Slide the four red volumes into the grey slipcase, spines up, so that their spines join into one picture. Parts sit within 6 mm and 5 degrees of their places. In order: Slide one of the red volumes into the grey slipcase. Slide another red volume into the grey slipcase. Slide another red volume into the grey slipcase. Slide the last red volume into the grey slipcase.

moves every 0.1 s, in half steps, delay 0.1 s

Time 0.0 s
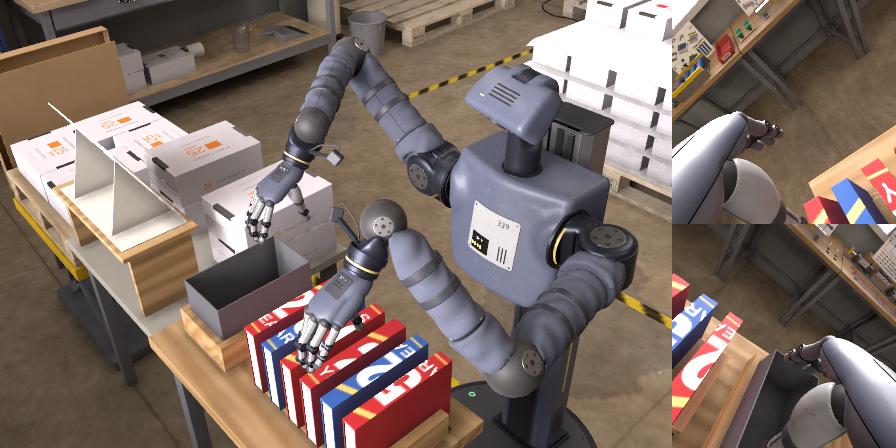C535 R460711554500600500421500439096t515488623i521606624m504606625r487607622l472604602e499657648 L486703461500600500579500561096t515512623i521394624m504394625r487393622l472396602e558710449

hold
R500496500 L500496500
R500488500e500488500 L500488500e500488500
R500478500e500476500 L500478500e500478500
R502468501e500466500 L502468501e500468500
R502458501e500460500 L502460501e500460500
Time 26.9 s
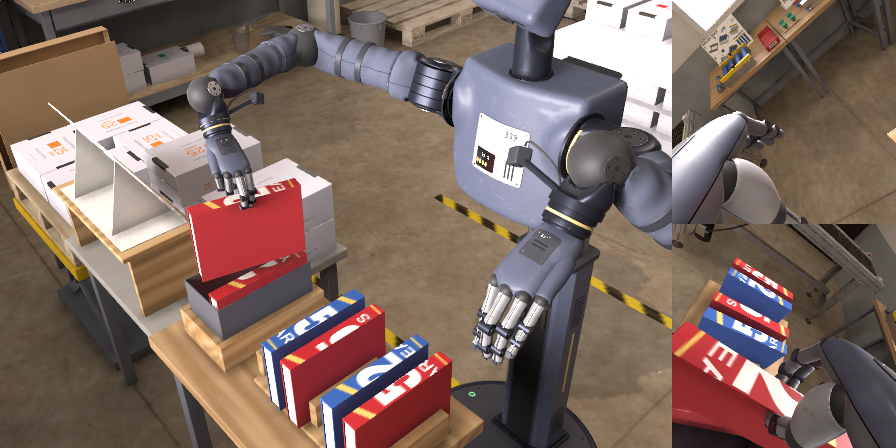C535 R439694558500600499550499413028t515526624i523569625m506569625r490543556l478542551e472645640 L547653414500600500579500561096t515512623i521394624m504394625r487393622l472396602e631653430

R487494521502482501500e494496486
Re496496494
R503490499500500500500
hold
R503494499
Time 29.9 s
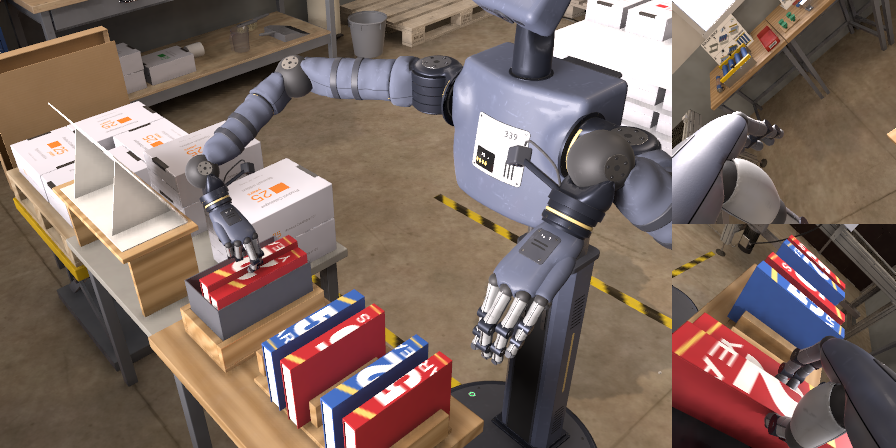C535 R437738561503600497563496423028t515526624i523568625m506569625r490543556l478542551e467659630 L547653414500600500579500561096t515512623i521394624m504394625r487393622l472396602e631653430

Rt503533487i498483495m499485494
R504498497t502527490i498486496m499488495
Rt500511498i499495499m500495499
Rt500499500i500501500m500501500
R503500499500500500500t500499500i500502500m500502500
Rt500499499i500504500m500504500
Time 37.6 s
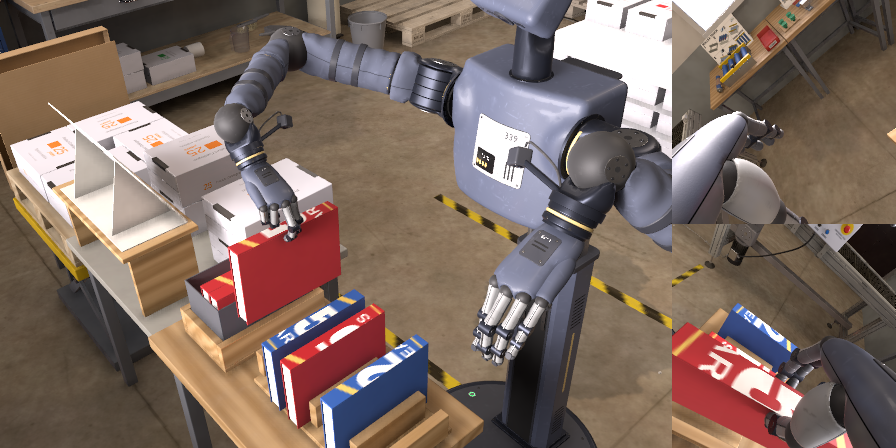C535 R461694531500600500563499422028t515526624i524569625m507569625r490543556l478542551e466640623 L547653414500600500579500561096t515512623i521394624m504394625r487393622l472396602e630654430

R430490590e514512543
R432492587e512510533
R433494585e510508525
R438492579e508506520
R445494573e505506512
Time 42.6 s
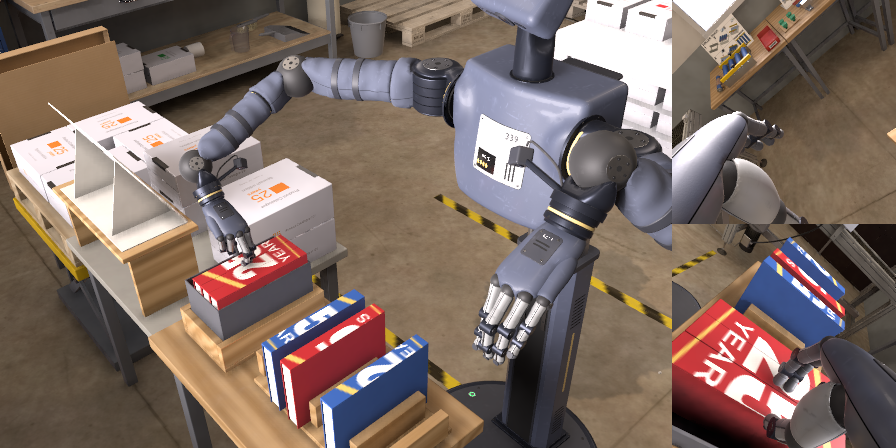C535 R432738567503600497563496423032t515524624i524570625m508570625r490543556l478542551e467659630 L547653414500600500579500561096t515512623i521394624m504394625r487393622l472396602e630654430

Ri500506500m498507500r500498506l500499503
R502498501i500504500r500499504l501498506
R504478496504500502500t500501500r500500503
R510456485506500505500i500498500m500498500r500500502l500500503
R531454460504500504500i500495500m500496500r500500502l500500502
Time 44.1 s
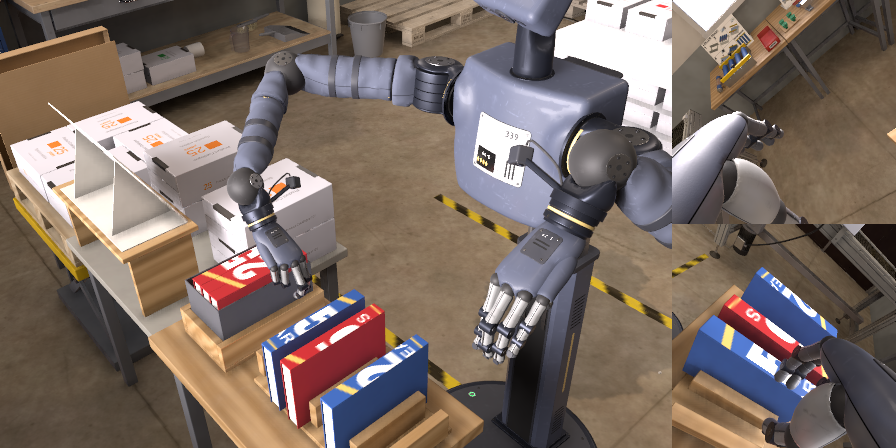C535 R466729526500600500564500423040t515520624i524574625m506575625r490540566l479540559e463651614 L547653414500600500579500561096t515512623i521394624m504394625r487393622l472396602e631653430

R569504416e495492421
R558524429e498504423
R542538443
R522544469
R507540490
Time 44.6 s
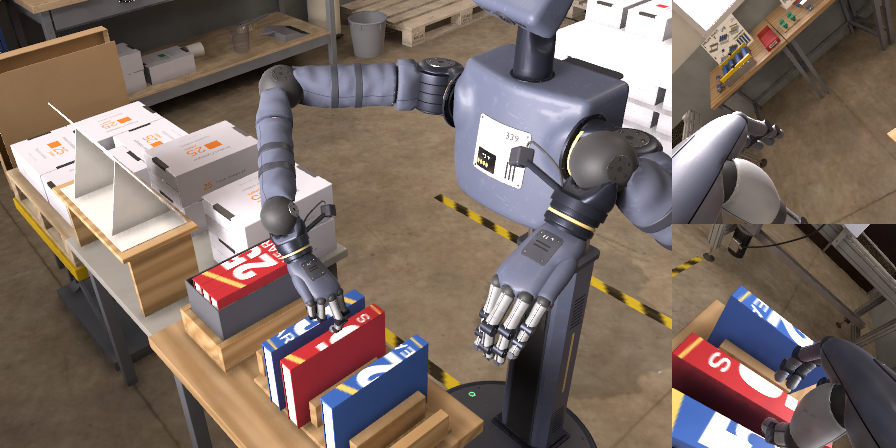C535 R483734506500600500563500423040t515520624i524574625m506575625r490540566l479540559e462651593 L547653414500600500579500561096t515512623i521394624m504394625r487393622l472396602e630653430

R499536502
R499530502
R500518500
hold
hold
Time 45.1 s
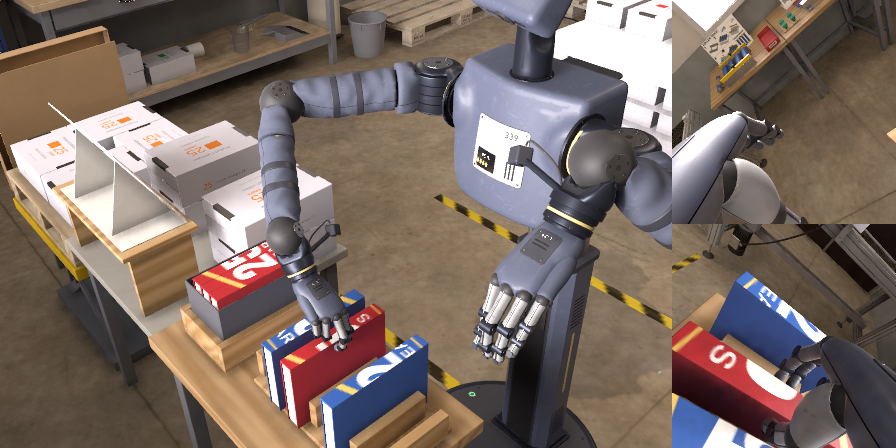C535 R484742504500600500563500423040t515520624i524574625m506575625r490540566l479540559e462657590 L547653414500600500579500561096t515512623i521394624m504394625r487393622l472396602e630653430

hold
hold
hold
R497500501
R497500501
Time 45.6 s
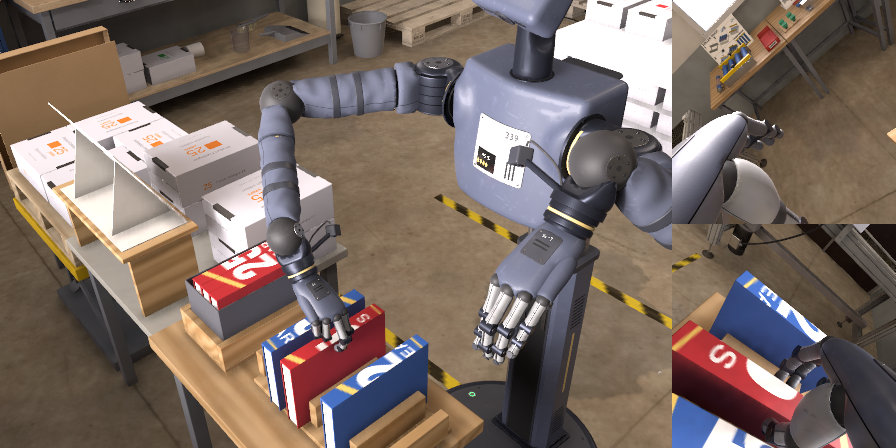C535 R484742504500600500563500423040t515520624i524574625m506575625r490540566l479540559e462657590 L547653414500600500579500561096t515512623i521394624m504394625r487393622l472396602e630653430

hold
hold
R502504501t500507500i500492500m500492500
R504510502t500503500i500499500m500499500
Rt501515497i499493499m500494498r500501498l500500499
Rt502528490i498488496m500489495r500500497l500500497
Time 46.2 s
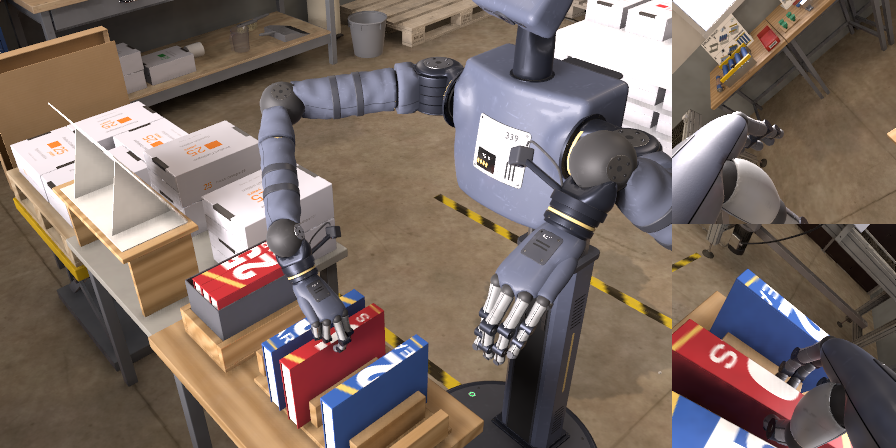C535 R484744504500600500563500423033t515524624i524571625m506572625r490540566l479540559e462658591 L547653414500600500579500561096t515512623i521394624m504394625r487393622l472396602e630653430

Rt504537484i498480494m500482493l501500497
Rr500500497
Rt504536484i498478493m499480493r500500497l501501498
Rt504536484l500500498
Rr500500497l500500498
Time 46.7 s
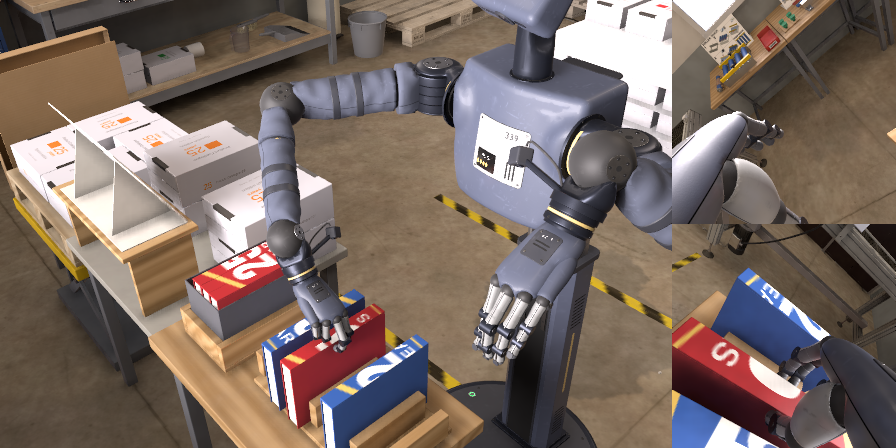C535 R484744504500600500563500423028t515528623i524570625m506571624r490540561l479540555e462658591 L547653414500600500579500561096t515512623i521394624m504394625r487393622l472396602e630653430

R499498502t504537483l500500498
R498484504e499484502
R498464504r500501498l500501498e500472504
R499432502e500458513
R499398502e501446521
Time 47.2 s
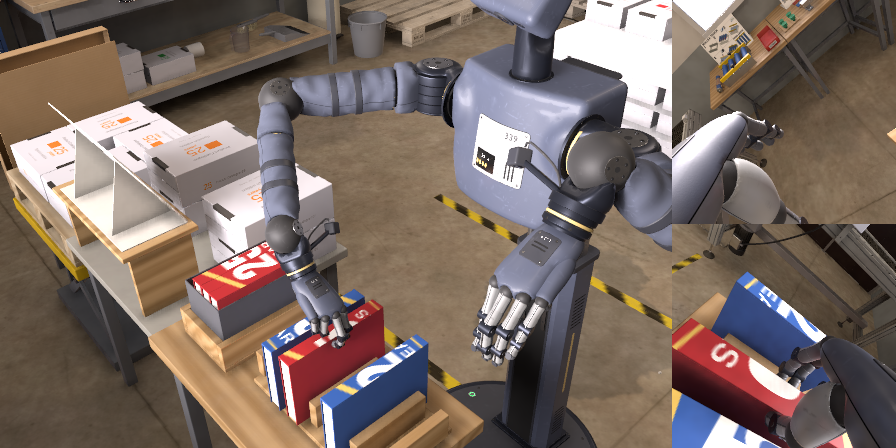C535 R483740505500600500563500423028t515527624i523570625m506570625r490541558l479541552e462656591 L547653414500600500579500561096t515512623i521394624m504394625r487393622l472396602e630653430

R500380500r500501499l500501499e503440521
R500380500e506440519
R502384501e510444516
R497382501r499501499e512446517
R490384511e510452525
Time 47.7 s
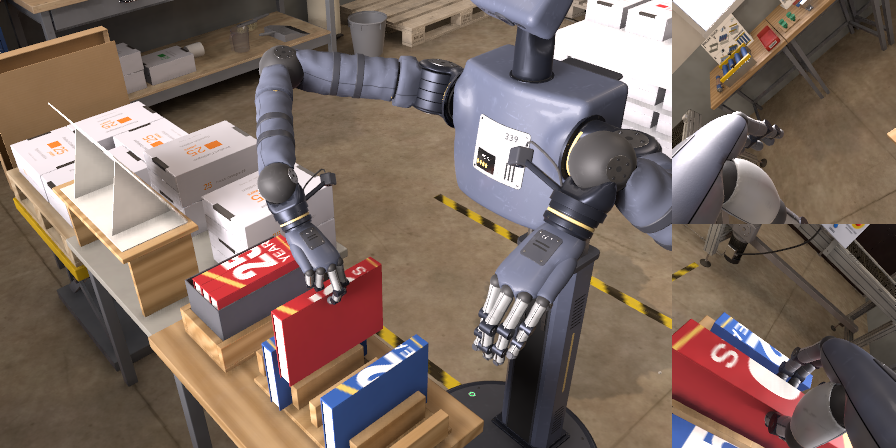C535 R483710505500600500563500423028t515527624i523570625m506570625r490542557l478542551e463641597 L547653414500600500579500561096t515512623i521394624m504394625r487393622l472396602e630654430

R479394528e509462536
R460430554e506484555
R443466574e506504568
R431488584e507516571
R428494585e509518567
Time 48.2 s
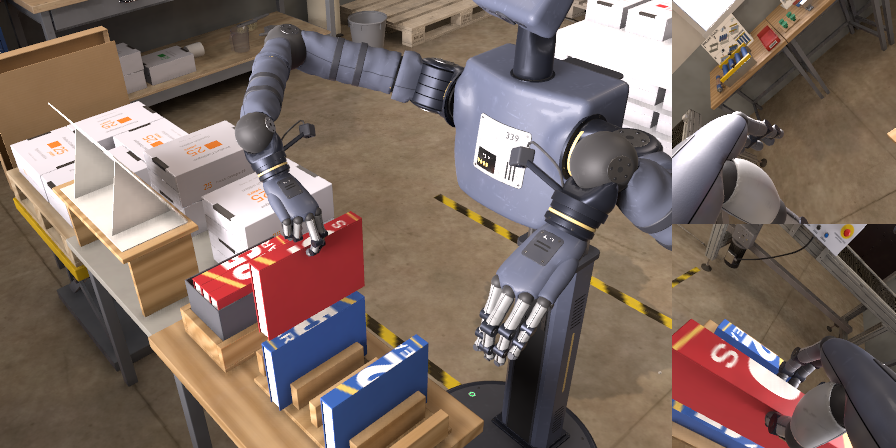C535 R473693518500600500563500423028t515527624i523570625m506570625r490542556l478542551e465634610 L547653414500600500579500561096t515512623i521394624m504394625r487393622l472396602e631653430

R430496586e509518563
R435496586e512516557
R436496587e514516552
R435494588e515516546
R432494587e512514538
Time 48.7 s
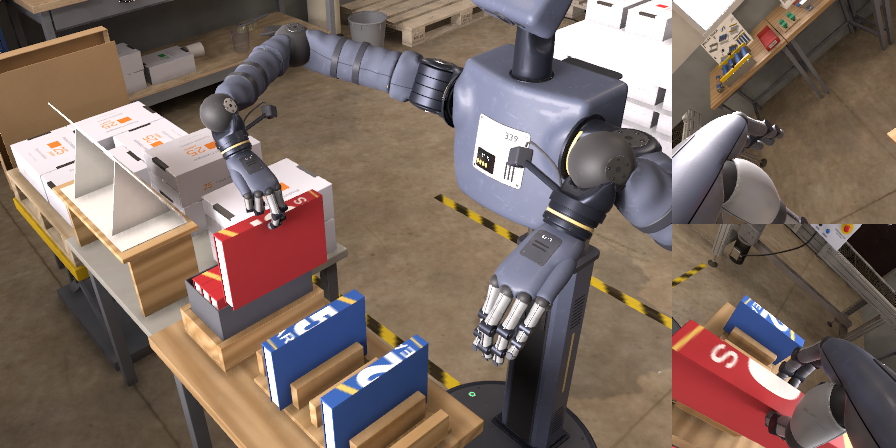C535 R453693541500600499563499423028t515527624i523570625m506570625r490542556l478542551e468640627 L547653414500600500579500561096t515512623i521394624m504394625r487393622l472396602e630653430

R431494584e509510527
R434496583e507508521
R435496584e505508516
R438496579e503506508
R444496572e500504500
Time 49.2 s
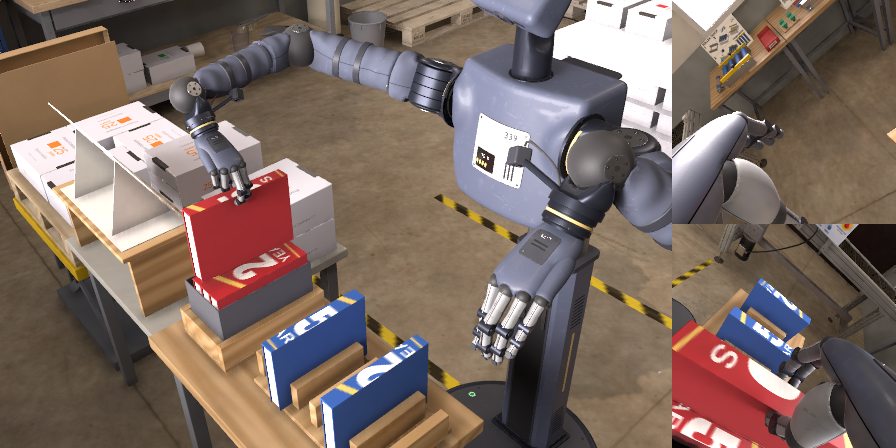C535 R434694564500600499563499423028t515527624i523570625m506570625r490542556l478542551e471643636 L547653414500600500579500561096t515512623i521394624m504394625r487393622l472396602e630653430

R456494556e497502496
R469492540e496500494
R486494520e498498495
hold
R504490497
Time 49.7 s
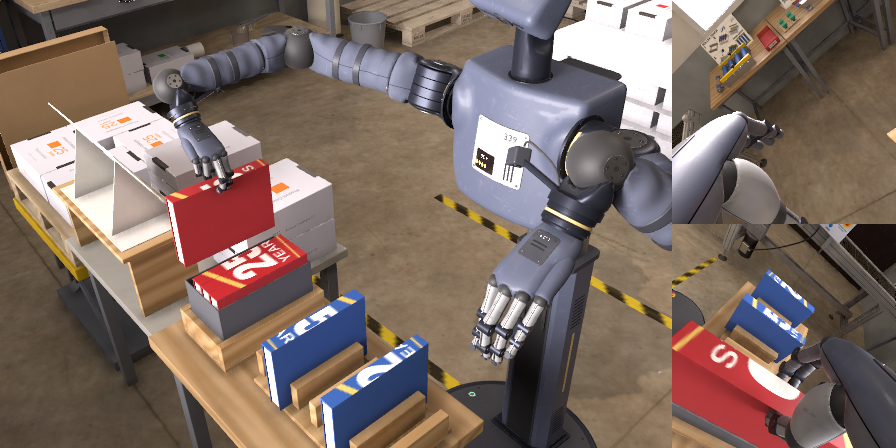C535 R424694576500600500563499423028t515527624i523570625m506570625r490542556l478542551e471644636 L547653414500600500579500561096t515512623i521394624m504394625r487393622l472396602e630654430

hold
R503496499499500502500
R504512500495500506500
R508528502490500511500
R511528501489500508500
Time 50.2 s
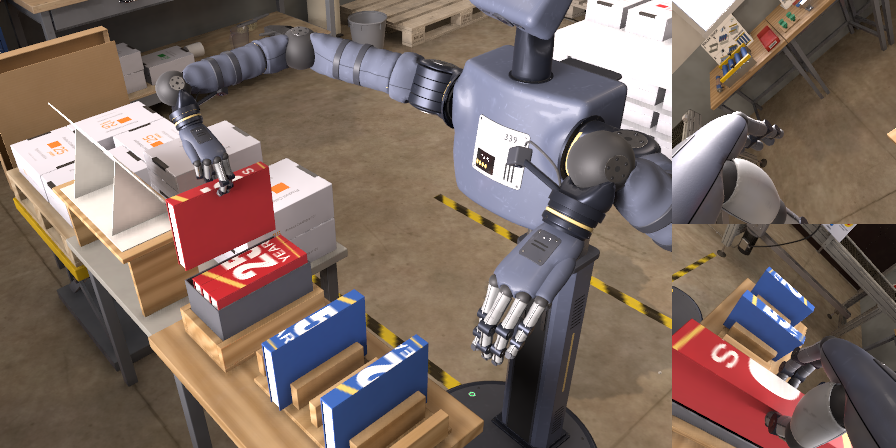C535 R424697575497600497564500423028t515527624i523570625m506570625r490542556l478542551e471645637 L547653414500600500579500561096t515512623i521394624m504394625r487393622l472396602e630654430

R512516495490500502500
R508508493491500496500
R504504496489500495500
R504504497491500496500
R504504500
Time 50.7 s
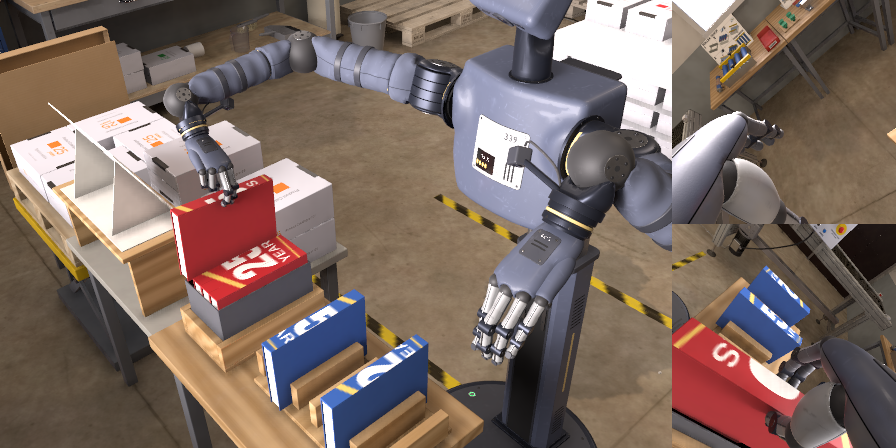C535 R426703574498599489563493423028t515527624i524570625m506570625r490542556l478542551e472649640 L547653414500600500579500561096t515512623i521394624m504394625r487393622l472396602e630654430

R508508502m500480491r500501500
R512512504501500498500
R518510509506500496500
R522504513513498493500
R516500508513498488500e490490484
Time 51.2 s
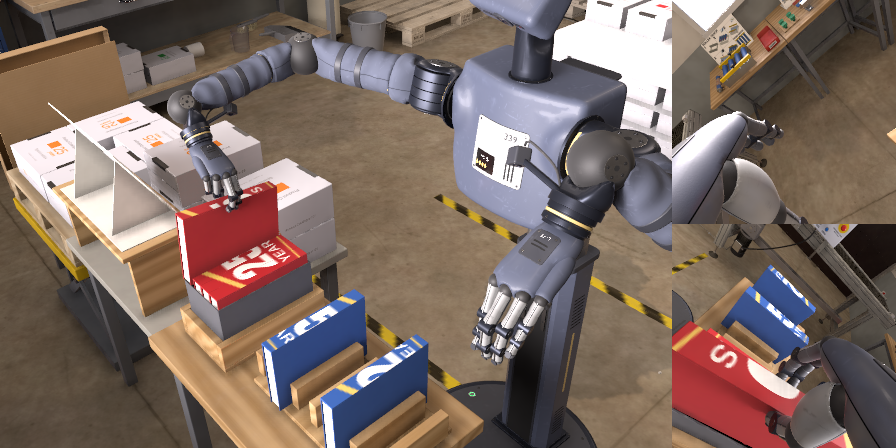C535 R428707576499600492563494423028t515527624i524570625m507570625r490543556l478542551e473650641 L547653414500600500579500561096t515512623i521394624m504394625r487393622l472396602e630654430

R506498501512498486500
R500504496513498484500
R496512494509500487500
R489516490
R486522488497500501500
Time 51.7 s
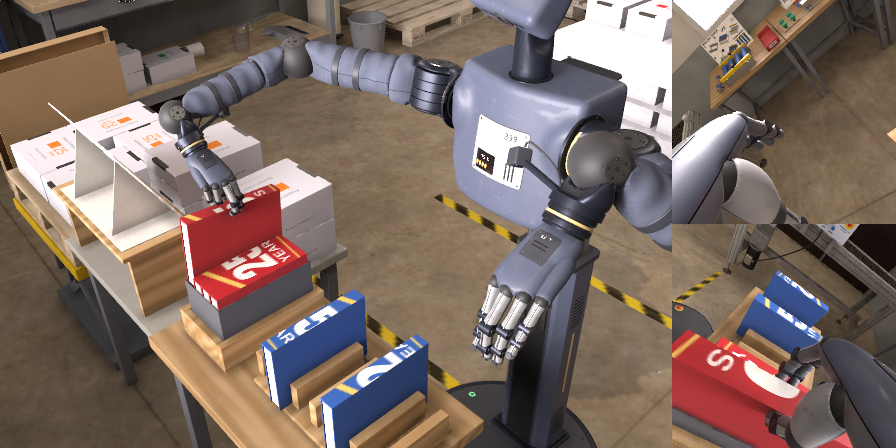C535 R428711576511599502563495423028t515527624i524570625m507570625r490543556l478542551e469649634 L547653414500600500579500561096t515512623i521394624m504394625r487393622l472396602e630654430

R491536491494500508500
R498552495495500511500
R503560499496500512500e500514504
R504562502497500510500
R502554501500500509500
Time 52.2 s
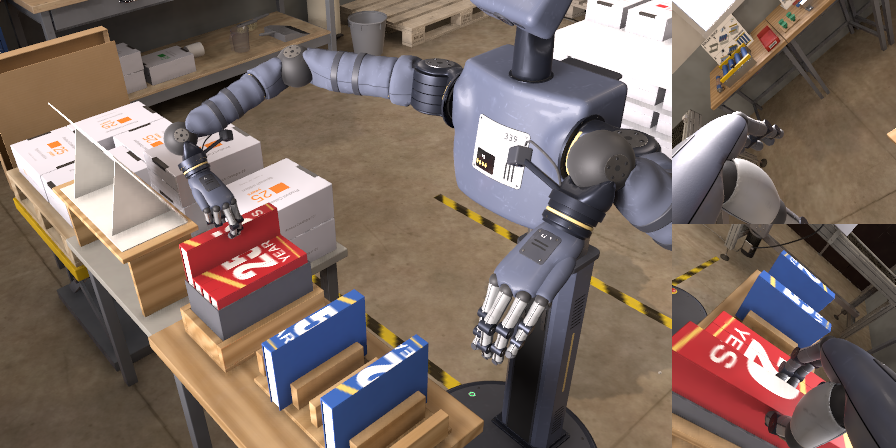C535 R426725574503600499564497423028t515527624i524570625m507570625r490543556l478542551e468654632 L547653414500600500579500561096t515512623i521394624m504394625r487393622l472396602e630654430

R503546499502500505500
R503532499
R502522501e501520498
R502508501e501514503
Re501500503
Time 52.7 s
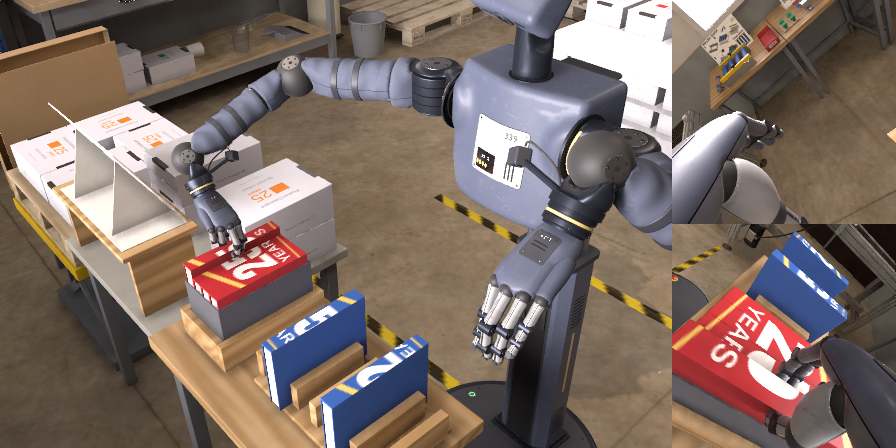C535 R426737574501600499563499423028t516527624i524570625m507570625r490543556l478542551e467659631 L547653414500600500579500561096t515512623i521394624m504394625r487393622l472396602e630653430

hold
hold
R502494501501500503500
hold
R501500498t502520494i499489498m499489496
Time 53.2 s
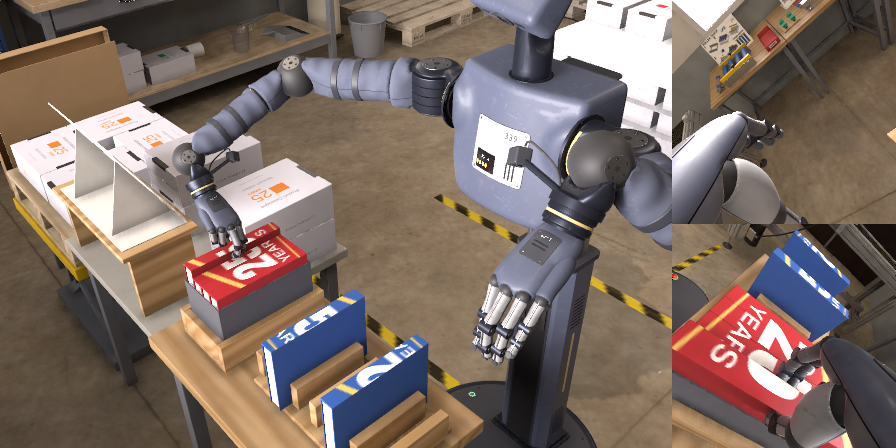C535 R426738575500600499563499423028t516527624i524570625m507570625r490543556l478542551e468660631 L547653414500600500579500561096t515512623i521394624m504394625r487393622l472396602e630654430

Rt500501500i500500501m500499500
Rt500499500i500502500m500502500
R500502500t500499499i500504500m500503500
Rt500495500i500506500m500505500r500500501l500500501
Rt500489500i500510500m500508500r500498503l501498503
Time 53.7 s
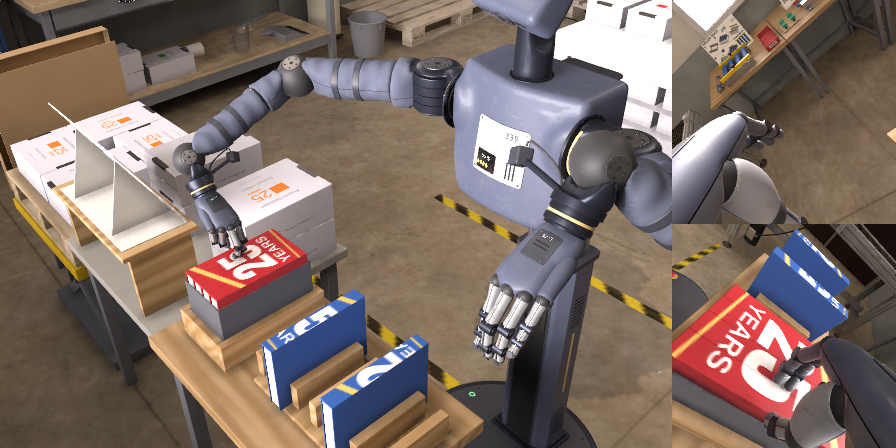C535 R426738574500600499563500423032t516525624i524571625m507572625r490543556l478542551e468660631 L547653414500600500579500561096t515512623i521394624m504394625r487393622l472396602e630654430

R502502501i500511500m500507500r500497504l500499503
Rt500495500i500510500r500498506l501498505
R500490500i500507500m500503500r500500504l500499503
R497468501r500500503
R499442502i500497500m500499500r500500502l500500502
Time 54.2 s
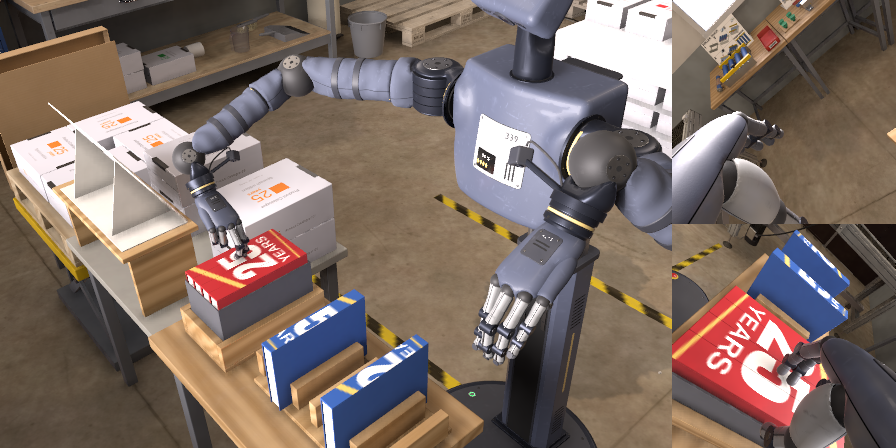C535 R426736574500600500563500423052t515515624i524585625m507580625r490541563l478539556e468659631 L547653414500600500579500561096t515512623i521394624m504394625r487393622l472396602e630654430

R505422507i500493500r500500502
R518414513r500500502
R533418523r500500502l500500502e525472548
R539432529
R536450527
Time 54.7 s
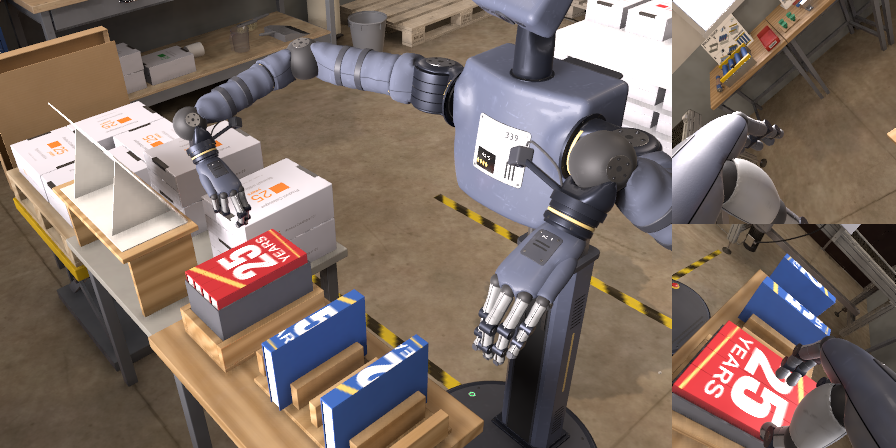C535 R431715578499600500563500423048t515516624i524578625m507579625r490540566l478539559e472653640 L547653414500600500579500561096t515512623i521394624m504394625r487393622l472396602e631653430

R524470519l501500500
hold
hold
hold
hold
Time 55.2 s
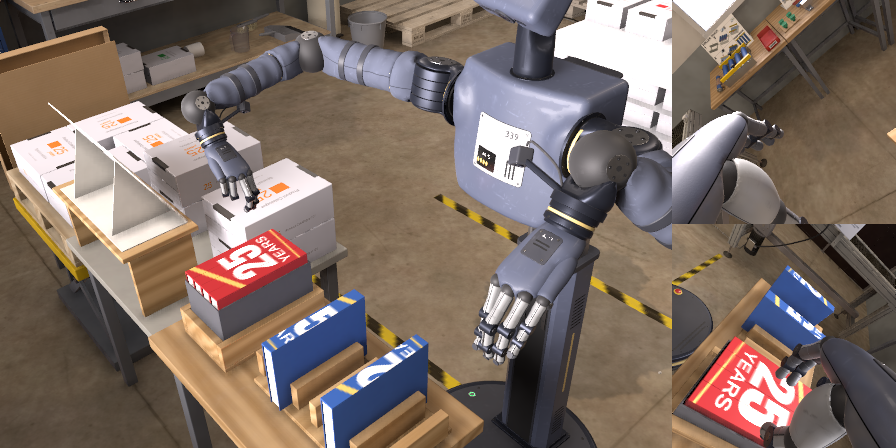C535 R435710581500600500563500423048t515516624i524578625m507578625r490540566l479539559e476652647 L547653414500600500579500561096t515512623i521394624m504394625r487393622l472396602e631653430

hold
hold
R502500501
hold
hold
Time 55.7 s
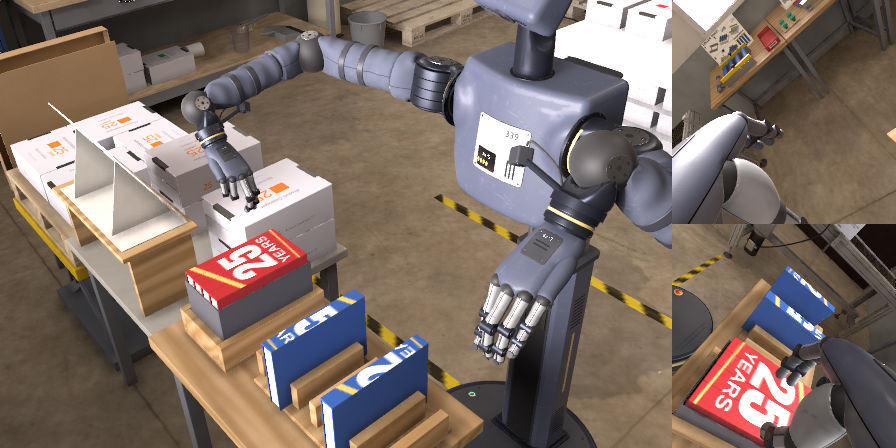C535 R435710581500600500563500423048t515516624i524578625m507578625r490540566l479539559e476652647 L547653414500600500579500561096t515512623i521394624m504394625r487393622l472396602e631653430

hold
hold
hold
hold
hold
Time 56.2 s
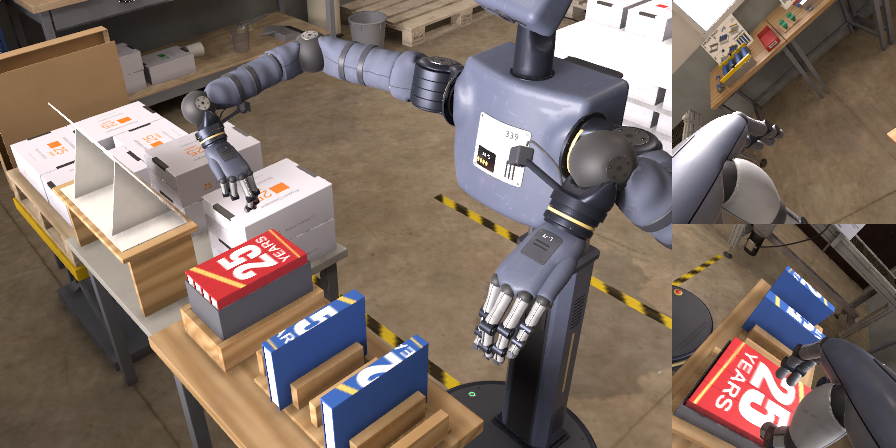C535 R435710581500600500563500423048t515516624i524578625m507578625r490540566l479539559e476652647 L547653414500600500579500561096t515512623i521394624m504394625r487393622l472396602e631653430

done
